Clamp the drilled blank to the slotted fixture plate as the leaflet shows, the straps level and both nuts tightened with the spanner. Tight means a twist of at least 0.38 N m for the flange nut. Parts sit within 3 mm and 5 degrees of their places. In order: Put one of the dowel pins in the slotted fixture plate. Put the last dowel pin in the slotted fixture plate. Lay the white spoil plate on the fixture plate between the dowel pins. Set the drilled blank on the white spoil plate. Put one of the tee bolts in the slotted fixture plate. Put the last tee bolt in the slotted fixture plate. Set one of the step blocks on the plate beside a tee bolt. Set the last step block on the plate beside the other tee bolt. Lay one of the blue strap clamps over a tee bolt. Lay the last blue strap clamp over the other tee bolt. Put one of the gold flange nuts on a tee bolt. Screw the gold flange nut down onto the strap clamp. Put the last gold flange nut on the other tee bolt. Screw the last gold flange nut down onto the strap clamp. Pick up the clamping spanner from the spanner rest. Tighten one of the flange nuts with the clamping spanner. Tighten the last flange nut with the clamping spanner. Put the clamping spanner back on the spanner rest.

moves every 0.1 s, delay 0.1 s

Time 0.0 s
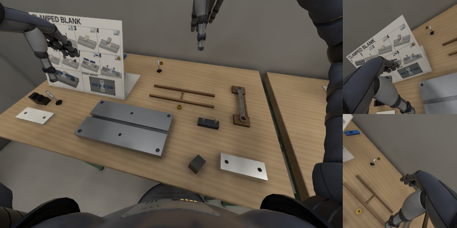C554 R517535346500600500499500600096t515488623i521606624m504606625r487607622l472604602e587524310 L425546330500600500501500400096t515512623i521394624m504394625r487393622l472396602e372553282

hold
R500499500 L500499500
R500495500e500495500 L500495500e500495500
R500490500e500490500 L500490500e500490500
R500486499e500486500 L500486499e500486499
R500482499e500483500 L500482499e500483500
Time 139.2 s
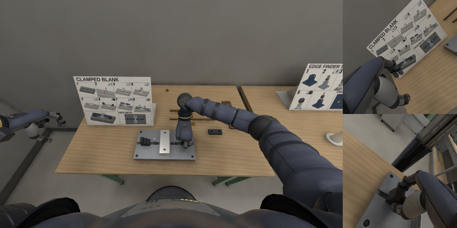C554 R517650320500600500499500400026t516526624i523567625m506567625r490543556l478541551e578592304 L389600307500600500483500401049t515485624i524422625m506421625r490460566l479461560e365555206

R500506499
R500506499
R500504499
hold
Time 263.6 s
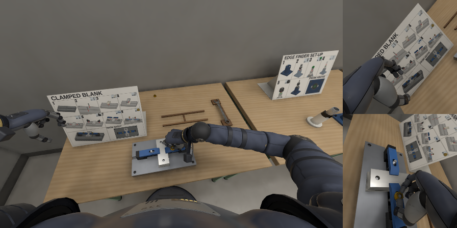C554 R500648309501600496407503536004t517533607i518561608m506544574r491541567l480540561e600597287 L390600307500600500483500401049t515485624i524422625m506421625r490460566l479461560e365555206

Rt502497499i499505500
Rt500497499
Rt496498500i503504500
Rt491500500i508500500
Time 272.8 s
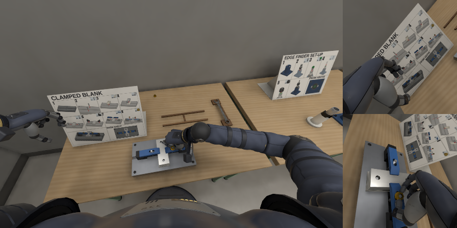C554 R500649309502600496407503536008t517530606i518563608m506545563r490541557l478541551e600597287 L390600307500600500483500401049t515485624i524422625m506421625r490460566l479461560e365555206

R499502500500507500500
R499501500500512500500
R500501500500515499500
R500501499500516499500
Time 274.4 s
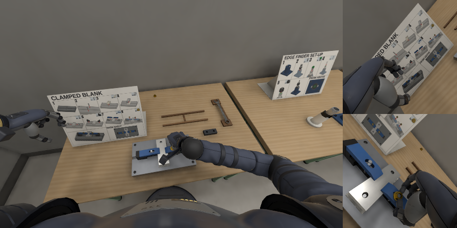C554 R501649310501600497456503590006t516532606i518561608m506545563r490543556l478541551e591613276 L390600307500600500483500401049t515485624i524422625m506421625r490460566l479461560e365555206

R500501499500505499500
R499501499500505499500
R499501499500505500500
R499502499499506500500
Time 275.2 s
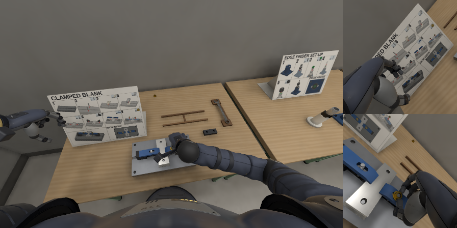C554 R502649309501600497476503597006t516532605i518561607m506545563r490543556l478541551e585617273 L390600307500600500483500401049t515485624i524422625m506421625r490460566l479461560e365555206

R499502499500509499500
hold
Rt504503498
hold
R500500500500500500500t503502499i501496498
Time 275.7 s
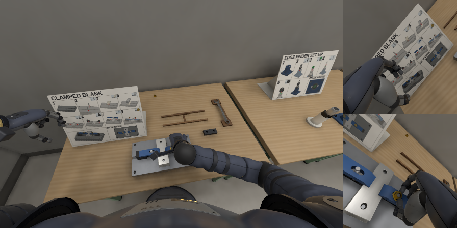C554 R502649309501600497484503599005t516533605i518561608m506545563r490543556l478541551e583619272 L390600307500600500483500401049t515485624i524422625m506421625r490460566l479461560e365555206

Rt500501500i500499500
Rt499499500i500501500
Rt499497500i500503500
Rt499495501i499504500
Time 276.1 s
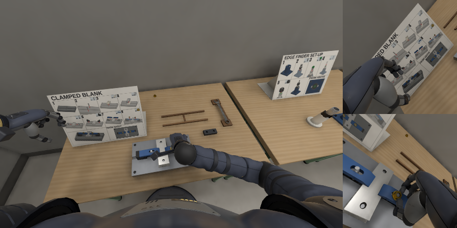C554 R502649309501600497484503599005t516533606i518561608m506545563r490543556l478541551e583619272 L390600307500600500483500401049t515485624i524422625m506421625r490460566l479461560e365555206

Rt499496500i499504500
Ri499503500
Ri500503500
Rt501499500m500499504r500499502l500499502
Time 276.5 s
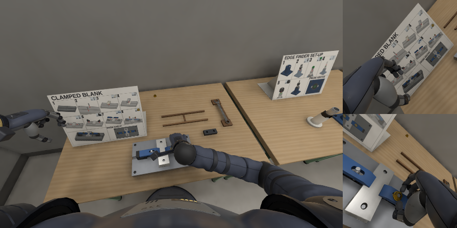C554 R502649309501600497484503599013t515528606i517566607m506545563r490543556l478541551e583619272 L390600307500600500483500401049t515485624i524422625m506421625r490460566l479461560e365555206

Ri500501500m500498507r500498506l500499503
Rt502499500m500499508r500499505l501497504
Rt502500500m500500506r500499503l501499505
Rt501500501m500500505r500500502
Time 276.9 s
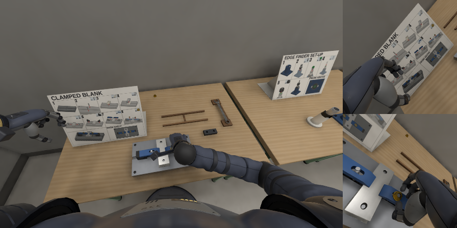C554 R502649309501600497484503599013t516527606i517567607m506543569r490541560l478540554e583619272 L390600307500600500483500401049t515485624i524422625m506421625r490460566l479461560e365555206

R500500500
R500500500500497500500r500500502l500500502
R499500499500487500500r500500502
R499500498500477501500
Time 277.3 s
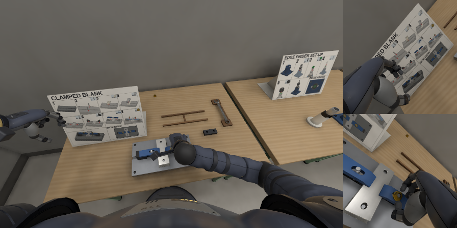C554 R502649309502600497480503598013t517527607i517567607m506543574r490541563l479539558e585617273 L390600307500600500483500401049t515485624i524422625m506421625r490460566l479461560e365555206

R500500497499473502500r499500502l500500501
R500500497499472502500
R500500497499471501500
R500500497499472501500r500499501
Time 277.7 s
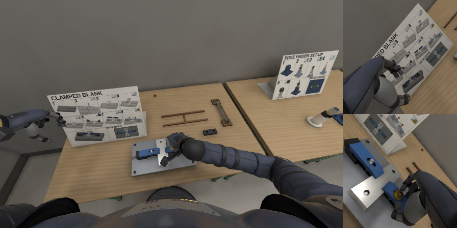C554 R501649309502600497444503582015t517527607i517570608m506543574r490541565l478539560e595610276 L390600307500600500483500401049t515485624i524422625m506421625r490460566l479461560e365555206

R499500496499473502500i501496499
R499500495499474502500i501494499
R500499499500501500500i501493498
Ri501491497
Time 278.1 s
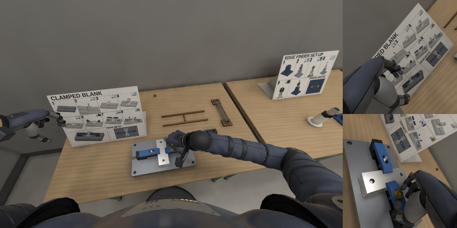C554 R502649309502600497419503558016t517527607i516572610m506543574r490540566l478539560e599605279 L390600307500600500483500401049t515485624i524422625m506421625r490460566l479461560e365555205

Ri501492497
R500500497
Ri501492497
Rt500497500i501495496
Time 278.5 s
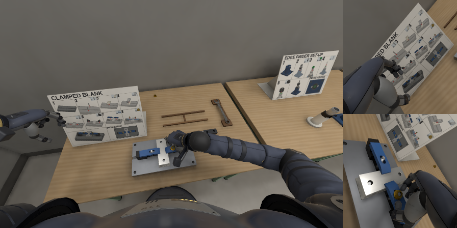C554 R502649309502600498426503567014t517527607i517569609m506543574r490540566l478539560e598606278 L390600307501600500483500401049t515485624i524422625m506421625r490460566l479461560e365555206

R501500496500501500500t498490501i500503497
R501500496500503500500i500505497
R500500497500504500500t499493500i500505497
R499500499500504500500i499505500
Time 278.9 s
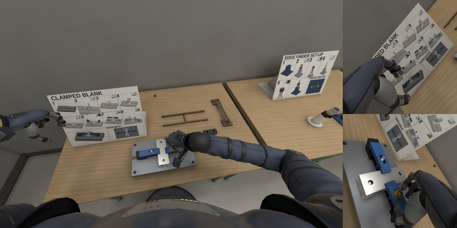C554 R502649309502600497427503569024t515518608i517573606m506543574r490540566l478539560e598607278 L390600307500600500483500401049t515485624i524422625m506421625r490460566l479461560e365555206

R499500500500504500500i499503501
R500500501500504500500i499502502
R501500500500504500500
R500500500500505500500
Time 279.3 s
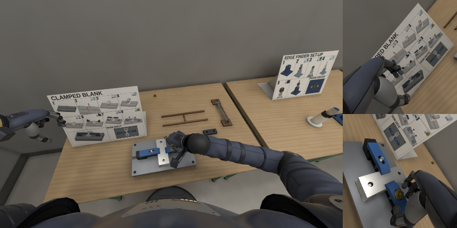C554 R502649309502600497432503573028t516517607i516577607m506543574r490540566l478539560e597608277 L390600307500600500483500401049t515485624i524422625m506421625r490460566l479461560e365555206

R500500500500505499500
R500500500
hold
hold
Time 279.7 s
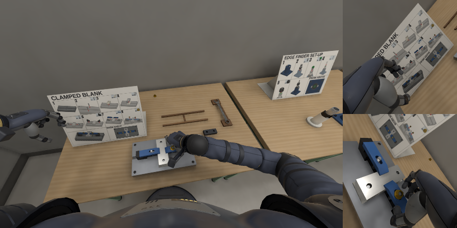C554 R502649309502600497436504576028t516517607i516577607m506543574r490540566l478539560e596609277 L390600307500600500483500401049t515485624i524422625m506421625r490460566l479461560e365555206

hold
hold
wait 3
R500500500500498500500
R500500499500488500500
